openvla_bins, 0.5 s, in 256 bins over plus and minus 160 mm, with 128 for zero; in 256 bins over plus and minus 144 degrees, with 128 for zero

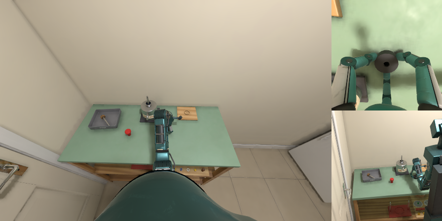R 4 131 808, 0 66 75, -44 67 -59, 51, tips 0 -35 152, 29 17 152, -29 17 152. Base. Camera 714, 0 -66 -75

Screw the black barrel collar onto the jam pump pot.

125 107 107 128 128 128 60 128 131 127 125 126 126 132 126 125 128 128 128
